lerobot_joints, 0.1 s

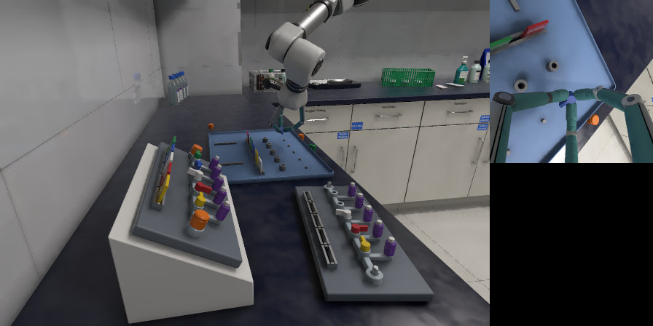R joints 95 77 -121 97 -124 91 16, 353 -628 57, -19 -62 -76, -94 -10 32, 7, tips 0 -10 197, 8 5 198, -8 5 198. Torso joints 441. Base. Camera 883 165 326, -41 -83 -38, -89 45 -2
{"j1.pos": 95.0, "j2.pos": 77.4, "j3.pos": -121.2, "j4.pos": 97.5, "j5.pos": -123.7, "j6.pos": 90.9, "j7.pos": 15.5, "grip.pos": 4, "thumb_x.pos": 0.0, "thumb_y.pos": -10.0, "thumb_z.pos": 197.2, "index_x.pos": 8.0, "index_y.pos": 5.2, "index_z.pos": 198.4, "middle_x.pos": -8.1, "middle_y.pos": 4.9, "middle_z.pos": 197.8, "t1.pos": 441.1, "forward.pos": 0.0, "left.pos": 0.0, "turn_left.pos": 0.0}

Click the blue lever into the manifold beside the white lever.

{"j1.pos": 96.7, "j2.pos": 74.6, "j3.pos": -121.4, "j4.pos": 99.5, "j5.pos": -118.9, "j6.pos": 91.1, "j7.pos": 20.5, "grip.pos": 17, "thumb_x.pos": 0.0, "thumb_y.pos": 12.0, "thumb_z.pos": 188.2, "index_x.pos": -22.1, "index_y.pos": -13.8, "index_z.pos": 181.4, "middle_x.pos": 21.8, "middle_y.pos": -12.1, "middle_z.pos": 181.8, "t1.pos": 441.0, "forward.pos": 0.0, "left.pos": 0.0, "turn_left.pos": 0.0}
